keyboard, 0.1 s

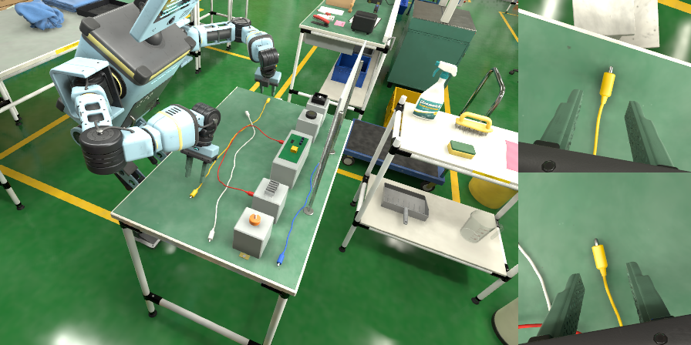R -135 749 751, -13 94 -32, -92 0 39, 44. L 119 749 1358, 11 94 32, 95 0 -31, 44. Base. Camera 816, 7 69 72, 99 -10 0

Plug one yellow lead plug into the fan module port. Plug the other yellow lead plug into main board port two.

R> f5 s2 L> d1 f6 w1
